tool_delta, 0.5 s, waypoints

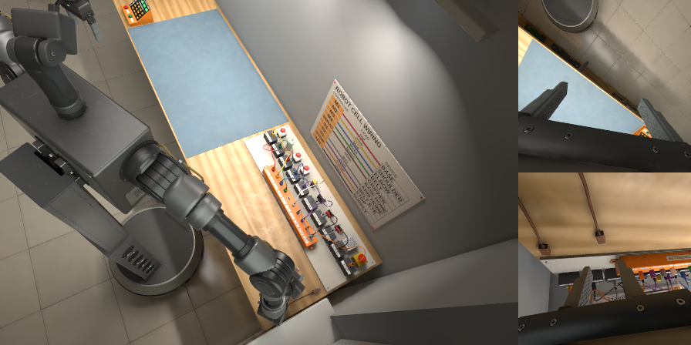R 300 1279 190, 48 72 50, -72 0 69, 40. L -547 848 982, 0 100 0, -81 0 59, 110. Base. Camera 1360, 10 89 44, 99 -11 0

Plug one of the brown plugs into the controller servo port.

R533501558501500502487 B500500500
